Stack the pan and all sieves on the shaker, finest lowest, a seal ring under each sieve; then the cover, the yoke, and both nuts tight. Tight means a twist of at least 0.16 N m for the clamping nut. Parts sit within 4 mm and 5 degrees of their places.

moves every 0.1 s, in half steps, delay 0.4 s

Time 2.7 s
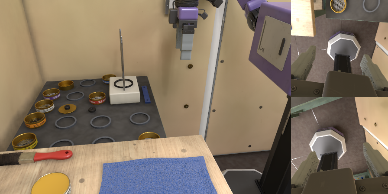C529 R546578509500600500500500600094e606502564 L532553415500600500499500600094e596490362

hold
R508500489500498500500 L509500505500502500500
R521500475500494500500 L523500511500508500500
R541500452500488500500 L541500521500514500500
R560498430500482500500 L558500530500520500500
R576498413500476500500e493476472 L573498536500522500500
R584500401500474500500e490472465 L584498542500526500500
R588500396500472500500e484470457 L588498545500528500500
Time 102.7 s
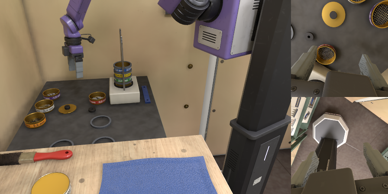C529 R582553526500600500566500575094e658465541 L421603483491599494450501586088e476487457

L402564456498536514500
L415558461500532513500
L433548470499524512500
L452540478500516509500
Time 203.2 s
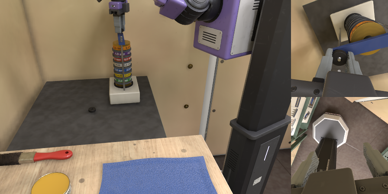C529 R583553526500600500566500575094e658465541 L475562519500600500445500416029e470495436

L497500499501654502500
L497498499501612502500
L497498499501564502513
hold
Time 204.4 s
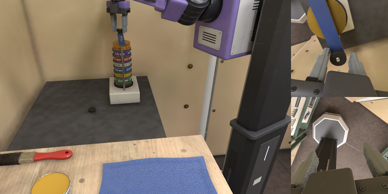C529 R582553526500600500566500575094e658465541 L474562519500600501406499533042e468502435

L500500500500340500500
L500500500500340500500e512468501
L500498500502340499500
L500498500500338500500
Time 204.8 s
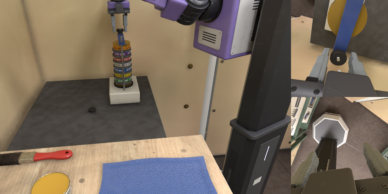C529 R582553526500600500566500575094e658465541 L474562519500600500409500458042e469498436

L500498500500338500500e519460507
L500500500500338500500
L502500499500340500500
L502500499500340500500
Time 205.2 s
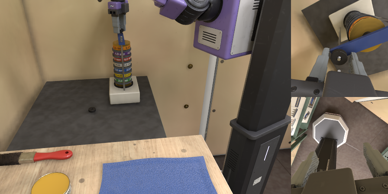C529 R582553526500600500566500575094e658465541 L474562519500600501475501403042e471493436

L500498500500340500500e535444517
L500498500500340500500
L500498500502340499500
L500500500502340499500e548442526
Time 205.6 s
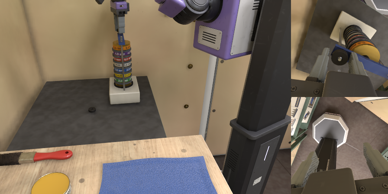C529 R582553526500600500566500575094e658465541 L474562519500600500559500419042e475485438

L500500500502338499500
L500500500500338500500e557444535
L500498500499340498500
L500498500499340498500
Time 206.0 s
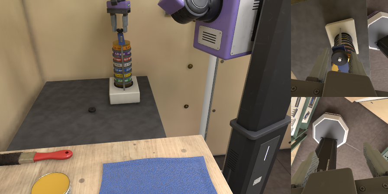C529 R582553526500600500566500575094e658465541 L474562519500600501600500493042e482475442

L499498498502340499500e570452544
L499498498500340500500
L500498500500340500500
L500500500500340500500e574472553
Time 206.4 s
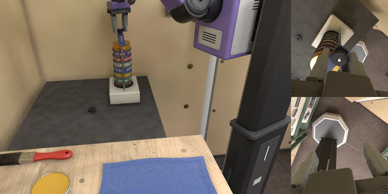C529 R582553526500600500566500575094e658465541 L475562519500600500568500573042e491467448

L498500501500340500500
L500500500500340500500
L500500500502340499500e571488552
L500500500501340502500
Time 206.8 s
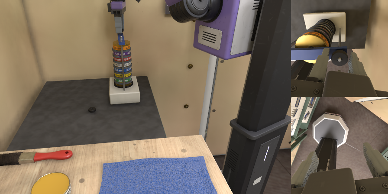C529 R582553526500600500566500575094e658465541 L474562519500600500487500599042e503460456

L500500500501348502500
L500498500500388500500
hold
hold
